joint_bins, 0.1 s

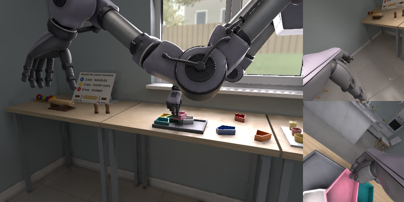R joints 26 7 66 38 -95 -95, 501 -257 86, 0 -10 -99, -6 99 -10, 0, tips 14 41 124, 21 55 125, 5 54 124, -12 43 56, -28 40 51. L joints 30 27 97 27 -89 3, 593 425 353, 0 0 -100, -100 0 0, 96, tips 15 12 123, 26 -105 124, 5 -106 125, -16 -106 122, -40 -102 103. Torso joints 677. Base. Camera 119 773 429, 46 -86 -23, -88 -47 -1

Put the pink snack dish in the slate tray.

132 124 121 124 129 122 0 128 128 128 128 128 128 128 128 128 128 128 128 128 128 128 128 128 128 128 128 128 255 128 128 128 128 128 128 128 128 128 128 128 128 128 128 128 128 128 128 128
